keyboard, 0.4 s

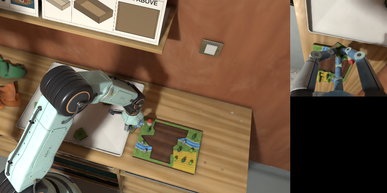R -13 1089 506, -1 100 1, 56 0 83, 10, tips 0 -13 146, 10 6 146, -12 7 146. Base. Camera 1200, 4 85 52, 100 -4 0

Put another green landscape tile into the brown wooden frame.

> d40 s31 e16 x10
